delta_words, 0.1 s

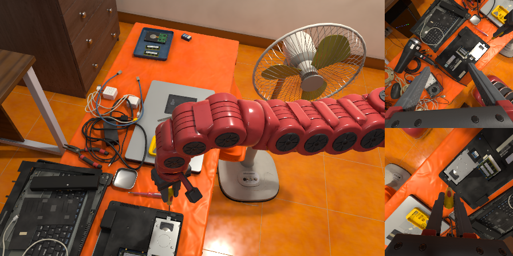R -6 715 321, -1 100 1, -86 0 -51, 18. L -107 503 55, -26 90 35, 79 -1 61, 80. Camera 902, 6 80 60, 100 -7 0

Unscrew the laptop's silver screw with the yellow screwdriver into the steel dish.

R left 2 cw 42 close 17 L right 0
